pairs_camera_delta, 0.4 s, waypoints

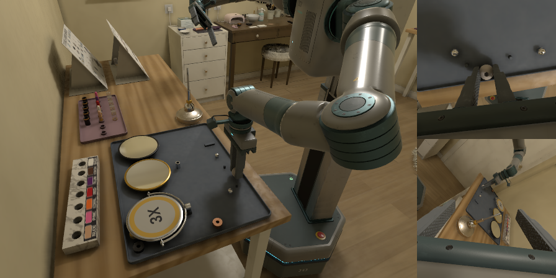R -12 -484 1202, 20 81 -55, -57 -36 -74, 128. L 91 104 855, 0 81 58, -34 -55 76, 27. Base. Camera 614, 0 -81 -58

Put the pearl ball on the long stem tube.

R: position x=+1 y=+0 z=+0 rotation rx=+0.2 ry=+0.0 rz=+0.1 | L: position x=-17 y=-88 z=-14 rotation rx=+0.0 ry=+5.0 rz=+3.5 grip=-26 | base forward=+0 left=+0 turn_left=+0.0
